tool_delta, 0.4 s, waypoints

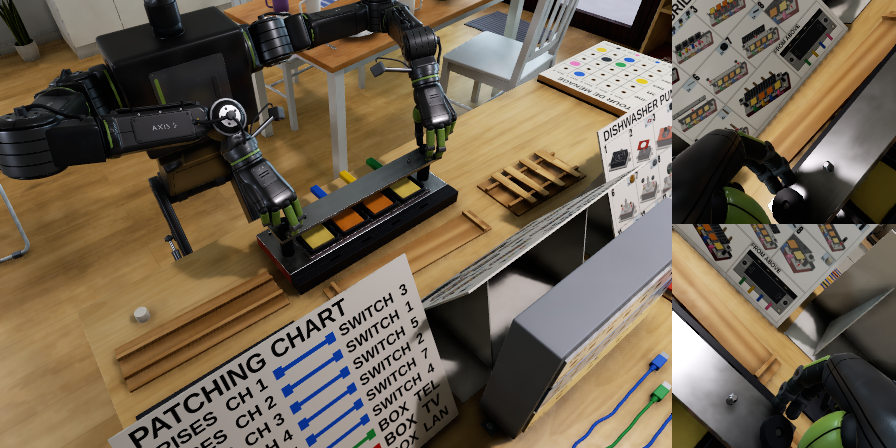R -135 642 642, -1 100 -1, 71 0 -70, 40, tips 15 19 124, 23 74 125, 6 74 125, -10 40 63, -21 39 57. L 173 645 868, 0 100 0, -31 0 95, 41, tips 15 -19 124, 24 -75 126, 6 -75 125, -10 -41 61, -21 -39 57. Base. Camera 767, -3 71 70, 100 5 0

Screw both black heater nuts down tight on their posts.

R501499500500501420501t500499500i500500500m500500501r500500503l500500503 L500500499500501420499t500500500i500500500m500500500r500500503l500500503 B500500500
